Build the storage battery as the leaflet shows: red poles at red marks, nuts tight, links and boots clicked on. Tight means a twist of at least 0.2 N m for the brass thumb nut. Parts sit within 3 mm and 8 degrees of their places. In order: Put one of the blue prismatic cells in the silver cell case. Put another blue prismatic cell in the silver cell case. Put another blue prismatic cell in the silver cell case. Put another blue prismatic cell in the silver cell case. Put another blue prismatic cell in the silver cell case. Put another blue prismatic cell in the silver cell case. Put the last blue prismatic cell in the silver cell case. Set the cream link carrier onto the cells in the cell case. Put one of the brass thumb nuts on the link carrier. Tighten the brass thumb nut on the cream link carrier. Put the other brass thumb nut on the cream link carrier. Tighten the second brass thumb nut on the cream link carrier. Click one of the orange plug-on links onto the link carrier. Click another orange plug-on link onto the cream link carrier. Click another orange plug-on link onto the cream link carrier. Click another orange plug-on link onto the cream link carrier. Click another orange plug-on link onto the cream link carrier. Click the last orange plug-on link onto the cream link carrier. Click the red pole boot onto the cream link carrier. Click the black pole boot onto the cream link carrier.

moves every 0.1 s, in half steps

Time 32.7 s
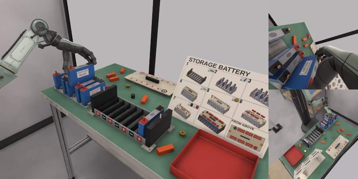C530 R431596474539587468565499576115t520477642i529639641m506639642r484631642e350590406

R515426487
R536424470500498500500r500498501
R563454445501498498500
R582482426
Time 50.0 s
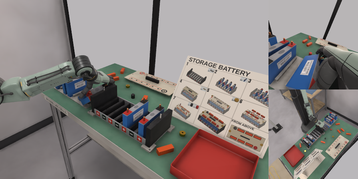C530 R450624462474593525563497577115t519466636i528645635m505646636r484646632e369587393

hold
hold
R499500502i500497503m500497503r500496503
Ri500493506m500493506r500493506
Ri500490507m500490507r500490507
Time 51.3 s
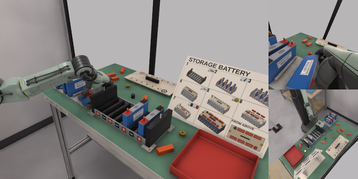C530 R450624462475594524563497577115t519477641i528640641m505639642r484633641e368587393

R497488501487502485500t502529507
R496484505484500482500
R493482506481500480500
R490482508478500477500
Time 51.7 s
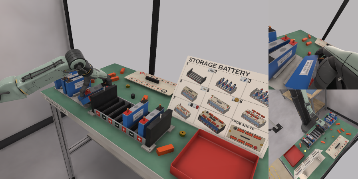C530 R449622462488598514563497577115t521477641i528639641m505638643r484631643e364589394

R486484511475500473500
R483486514476502471500t498528507i498473508
R483488514478502472500
R482492516477500474500
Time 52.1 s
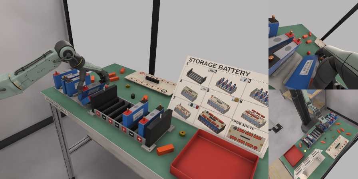C530 R447619464509600496563498578115t521476641i528639641m505637643r484631643e358591396

R481498518476500471500
R479502517478500472500t497528507m501486503
R477504516479500473500
R481506513483500475500
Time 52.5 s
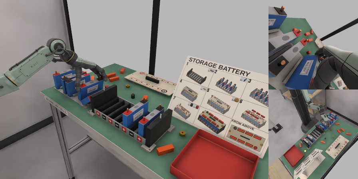C530 R444618467528593478563500578115t519476641i528639641m505638643r484631643e352592398

R483502512486498478500
R489500510488498483500
R493500506492500490500
R497500503494500495500
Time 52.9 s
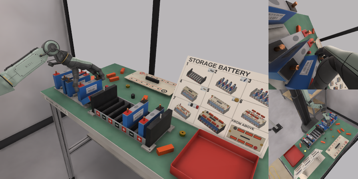C530 R442619469540587470562499578115t520476641i529638642m505638643r484631643e348592398

R497498501
hold
R500498500500500500500
Rt498527507i498472508m501485503
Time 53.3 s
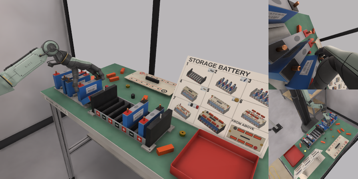C530 R441619469541586469562499578115t520476641i528638642m505638643r484631643e347592398

hold
R500496500
R500492500
R500484500
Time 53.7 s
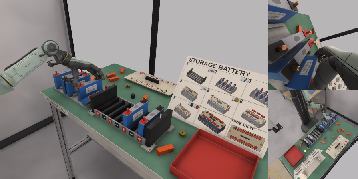C530 R441619469541586469562499578115t521476641i529638642m506637643r484631643e348592398

R499474502
R497464501
R497448501t497526507
R497436501
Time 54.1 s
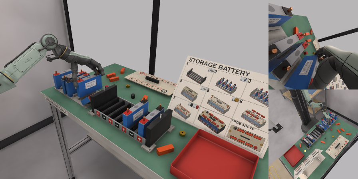C530 R441610469541586469562499578115t521476641i529638642m506637643r484631643e349592400

R499428502
R498426499
R500426500
R500434500
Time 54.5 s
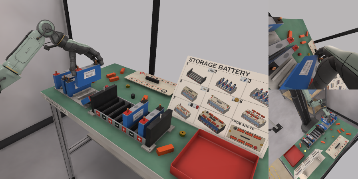C530 R441596469541586469562499578115t521476641i529638642m506637643r484631643e353590405

R500442500
R498456499t496526506i497472507
R498468499
R498482499
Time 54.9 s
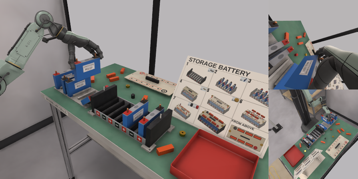C530 R441587469541586469562499578115t520476641i529638642m506637643r484631643e357588409

hold
hold
hold
R509486491t496524507i497471508
R523478478
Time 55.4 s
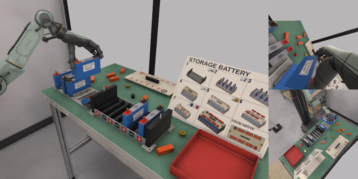C530 R442587469541586469562499578115t521476641i529638642m506637643r484631643e358587409

R547478455501500498500
R566486438502498496500
R577490428502498495500
R578492426
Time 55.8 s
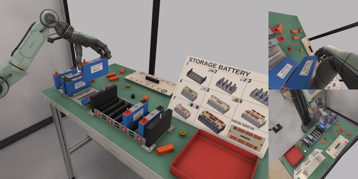C530 R456583456543585470561497579115t520475641i529637642m506637644r484631643e363587405

R575494427502498496500
R575498429501498494500
R572508430501500494500
R570520433502500495500
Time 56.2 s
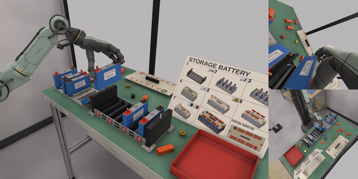C530 R471584442545584471560495580115t520475641i529637642m506637644r484631643e369586398

R566538438502498495500
R558556445
R540574461
R524580476500500496500t497524506i497471507
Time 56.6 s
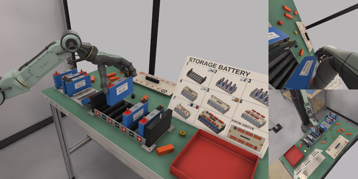C530 R487597427547584473560492580115t520475641i529637642m506637644r484631643e370587392

R509566489
R499544497
R497518503
R495504502
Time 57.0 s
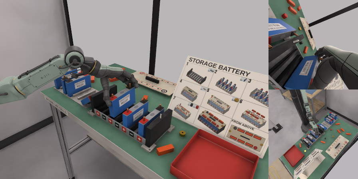C530 R488609426549583472560492580115t520475641i529637642m506637644r484631643e367588390

hold
hold
hold
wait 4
R497496501504498502500
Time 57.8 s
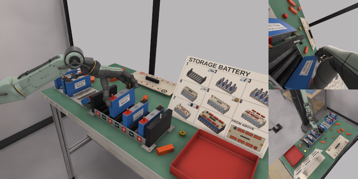C530 R488609426549583472559492580115t520475641i529637642m506637644r484631643e367589390

R497500501505498502500t496523506i497470508m502485503
R498498499504498500500
R497496501
R497494501500500500500
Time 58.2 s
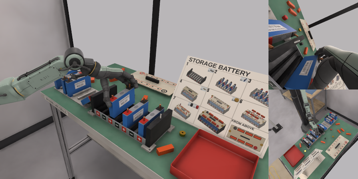C530 R488609426549584476558490581115t520475641i529637642m506637644r484631643e366589390

hold
R498496499
R497504501500502500500
R496510500
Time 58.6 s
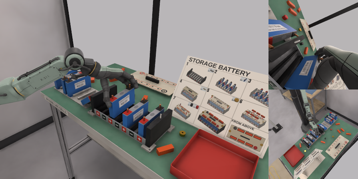C530 R488610426548584475559490580115t520475641i529637642m506637644r484631643e366589390

R493506497
R492502494
R495506496498500499500
R498514499497500503500
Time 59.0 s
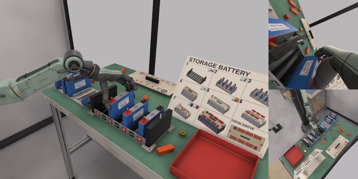C530 R487612426549584475559490580115t520476641i529637642m506637644r484631643e365589389

R501520503495500506500
R502522505493500506500
R502520505493500506500
R500516504
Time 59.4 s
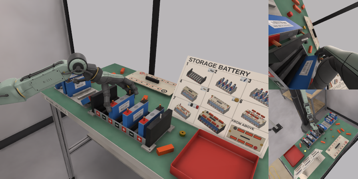C530 R488618426545585471560496580115t520475641i529637642m506637644r484631643e367588391

R499508502497500501500
Rt498522506i496469507
hold
hold
R499502497t500512505i498485505m501492502
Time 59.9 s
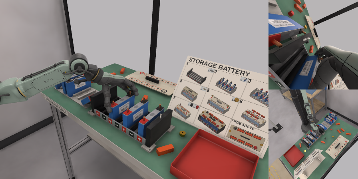C530 R488619427544584470560497580115t519475641i529637642m506637644r484631643e368588391

R499498497t500501500i501500500m501500500
R499482497t500500499i500501500m500501500r500501500
R500466500t500500499i499500500m500500499r500501499
R500454500t499499499i499500500m500500499r500502499
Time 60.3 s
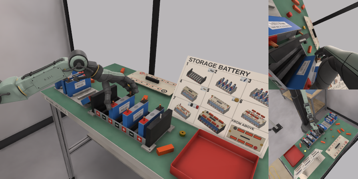C530 R488615426545584470559497580115t520474640i529640642m506638644r484632643e368588391

R498460499t499498499i499500499r500502499
R500476500t500495498i500504496m500505496r500507495
Rt500492496i499507493m499508493r500513490
Rt500494497i499506495m499506494
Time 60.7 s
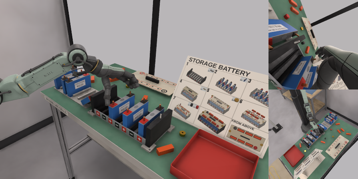C530 R488610426545584470559497580115t519468637i528643638m506643639r484639637e370587392

Rr500507495
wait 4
Ri500499500
R500500500
hold
hold
R490500508503500503500
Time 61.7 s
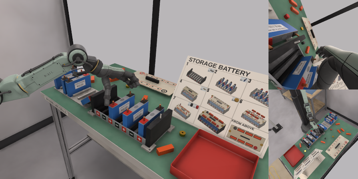C530 R488610426544584470560497580115t519466635i528645635m505646636r484646632e370587392

R476500518507500510500
R458500534512500517500
R443498547516502523500
R436498552517502525500
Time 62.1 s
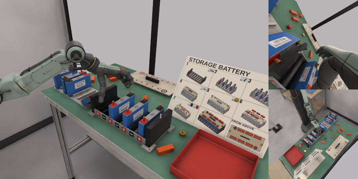C530 R481610432536590476560497580115t519466635i528645635m505646636r484646632e369587393

R434500553519502526500
R433500555520502529500
R434502553520502529500
R436506552519502526500
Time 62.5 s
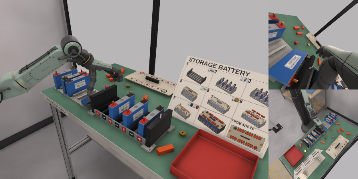C530 R463610447515598491562498578115t519466635i528645635m505646636r484646632e367588394

R440510550518502524500
R457512537513502519500
R475514521509500513500
R490508508
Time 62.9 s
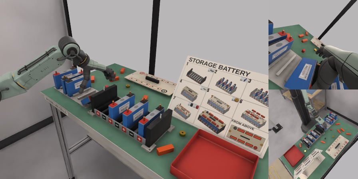C530 R453613455501600501563498578115t519466635i528645635m505646636r484646632e364589395

hold
R500500500
hold
R500502500
R500510500
